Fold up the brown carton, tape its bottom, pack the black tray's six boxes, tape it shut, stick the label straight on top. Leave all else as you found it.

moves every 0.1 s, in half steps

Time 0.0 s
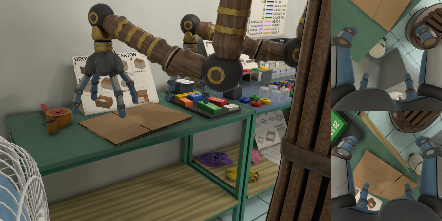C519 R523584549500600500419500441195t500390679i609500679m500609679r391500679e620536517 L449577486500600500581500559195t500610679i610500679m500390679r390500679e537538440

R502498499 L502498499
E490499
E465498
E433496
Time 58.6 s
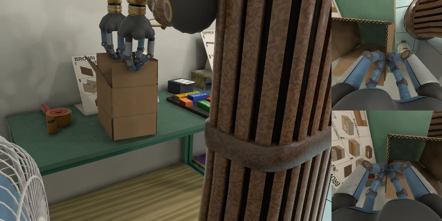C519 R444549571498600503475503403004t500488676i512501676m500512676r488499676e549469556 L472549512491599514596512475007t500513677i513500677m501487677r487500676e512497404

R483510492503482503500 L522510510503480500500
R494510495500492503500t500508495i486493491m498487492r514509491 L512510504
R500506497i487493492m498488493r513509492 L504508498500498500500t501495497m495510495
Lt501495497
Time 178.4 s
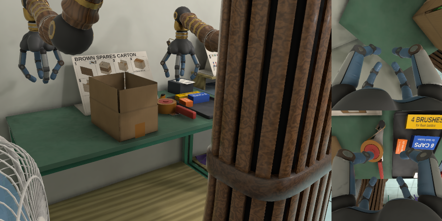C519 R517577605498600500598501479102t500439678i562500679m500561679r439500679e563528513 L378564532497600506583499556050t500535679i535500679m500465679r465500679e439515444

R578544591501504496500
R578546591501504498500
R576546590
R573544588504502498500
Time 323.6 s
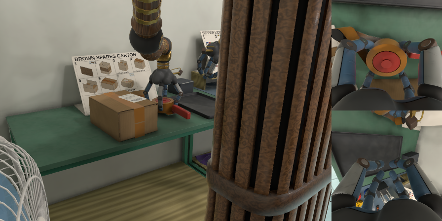C519 R551576613465586537519468593028t500476679i524500679m500524679r476500679e605551493 L496609592500600500599500487101t500561678i561500678m500440678r442500679e483521489

L500420497e483498502
L497406497500502500500
L495402496497504500500
L489394494497508500500
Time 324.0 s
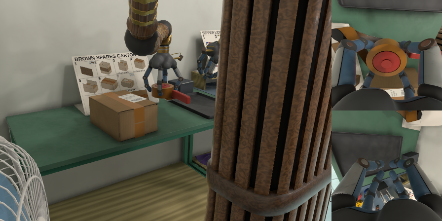C519 R551576613465586537519468593028t500476679i524500679m500524679r476500679e605551493 L496592591500600501599500485101t500561678i561500678m500440678r442500679e480522487

L482386493500514500500
L470396489498522499500
L459416484497530500500
L447448480497540500500
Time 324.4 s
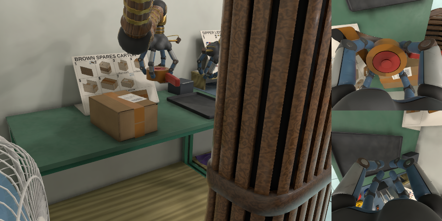C519 R551576613465586537519468593028t500476679i524500679m500524679r476500679e605551493 L488569589500600501594501465101t500561678i561500678m500440678r442500679e474521487

L436474477498546499500
L430490475498550499500
L429494476499552502500e449498487
L430496475499552502500
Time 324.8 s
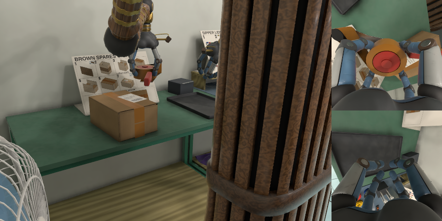C519 R551576613465586537519468593028t500476679i524500679m500524679r476500679e605551493 L473568584499600501573501431101t500561678i561500678m500440678r442500679e464522483

L429496473498552499500
L429496473498552499500
L430496475500552500500
L430496475499552502500m502530491
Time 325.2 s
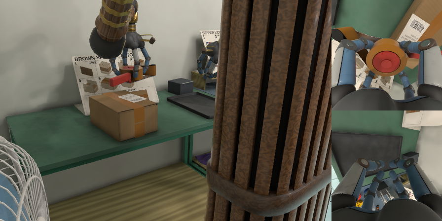C519 R551576613465586537519468593028t500476679i524500679m500524679r476500679e605551493 L459568580500600501544501410101t500561678i561500678m499440678r442500679e455523478

L430496475499552502500
L430494475500552500500
L430494475498552499500
L430494475497552500500
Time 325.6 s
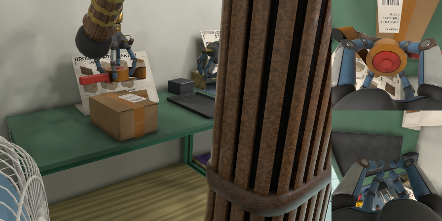C519 R551576613465586537519468593028t500476679i524500679m500524679r476500679e605551493 L441568574500600500498500400101t500561678i561500678m500440678r442500679e445522473

L429496473499552502500e453484482
L430496475500552500500e452484479
L430496475500552500500e457482480
L430494475500552500500
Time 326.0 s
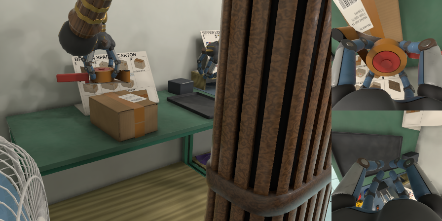C519 R551576613465586537519468593028t500476679i524500679m500524679r476500679e605551493 L426568569500600500458500409101t500561678i561500678m500440678r442500679e435520467

L430494475500552500500
L429496473499552502500
L429496473499552502500
L430494475500552500500
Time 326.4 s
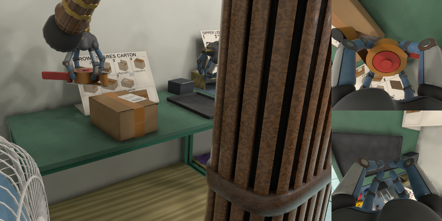C519 R551576613465586537519468593028t500476679i524500679m500524679r476500679e605551493 L410568564500600500425500434101t500561678i561500678m500440678r442500679e427516462

L430494475500552500500
L432496473500552500500
L432496473500552500500
L432498476500552503500
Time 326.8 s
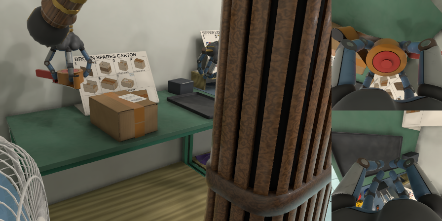C519 R551576612465586537519468593028t500476679i524500679m500524679r476500679e605551493 L394568559500600500405500470101t500561678i561500678m500440678r442500679e418511458

L436506477502548501500
L445530479500540500500
L457560483502532501500
L470586489500524503500
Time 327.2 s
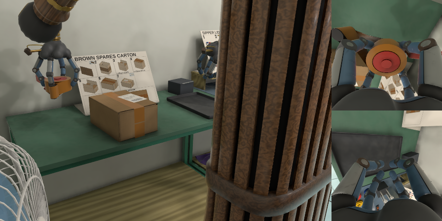C519 R551576612465586537519468593028t500476679i524500679m500524679r476500679e605551493 L383576555501600500400501497101t500561678i561500678m500440678r442500679e414509455

L479602491500516503500e511506512
L489604494502510501500e515506517
L494596495502506501500
L500580497
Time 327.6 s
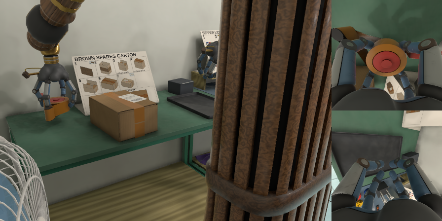C519 R551576612465586537519468593028t500476679i524500679m500524679r476500679e605551493 L380599554501600499400501507101t500561678i561500678m500440678r442500679e418510459

L503566497
L504548498
L504532498
L503518500
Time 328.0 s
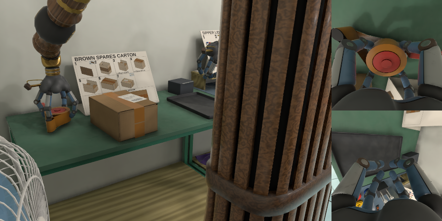C519 R551576612465586537519468593028t500476679i524500679m500524679r476500679e605551493 L379612554501600499400501507101t500561678i561500678m500440678r442500679e421511463

L501508498i469499491r529501491
L503500500
hold
hold
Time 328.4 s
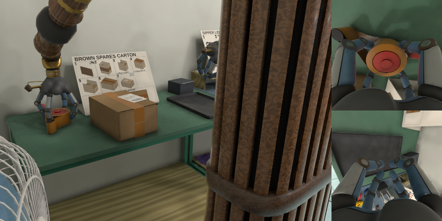C519 R551576612465586537519468593028t500476679i524500679m500524679r476500679e605551493 L380613554500600500400500507101t500561678i561500678m500440678r442500679e422511464

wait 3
L503496497
hold
hold
L503498497t500490498i484499497m501515497r515501497
Lt500501500i499500500m500501500r501500500
Li501500500m500499500r499500500
Lt500501500i501500500m500498500r499500500
Lt500501500i501500500m500498500r498500500
Lt500502500i502500500m500498500r498500500
Lt500509500i509500500m500492500r488500500
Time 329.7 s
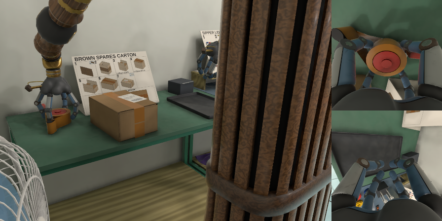C519 R551576612465586537519468593028t500476679i524500679m500524679r476500679e605551493 L380613554500600500400500507107t500564679i563500679m500437679r439500679e422511464

Lt500514500i514500500m500487500r484500500
Lt500511500m500488500
Li507500500m500492500
hold
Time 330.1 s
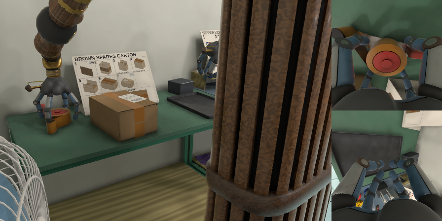C519 R551576612465586537519468593028t500476679i524500679m500524679r476500679e605551493 L380614554500600500400500507132t500577679i577500679m500424679r424500679e422511464

hold
L501496498
L501494498
L501482496
L501468496
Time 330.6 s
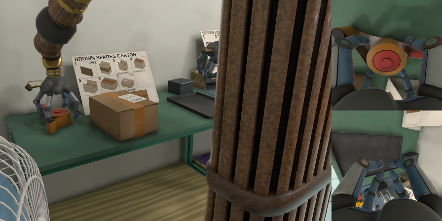C519 R551576613465586537519468593028t500476679i524500679m500524679r476500679e605551493 L380612554500600500400500507133t500577679i577500679m500424679r424500679e422511463

L501452496
L502434494
L503422487500502500500
L506418477
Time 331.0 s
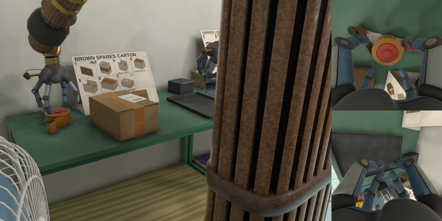C519 R551576612465586537519468593028t500476679i524500679m500524679r476500679e605551493 L380601554499600500400499507133t500577679i577500679m500424679r424500679e418512456

L510418465e476500457
L514416454
L513420452
L512430453
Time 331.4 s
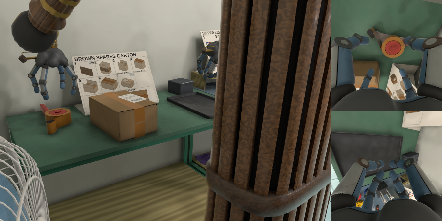C519 R551576612465586537519468593028t500476679i524500679m500524679r476500679e605551493 L383580545499600501400499507133t500577679i577500679m500424679r423500679e414515444

L509444463
L507462475
L506480487
L502492494
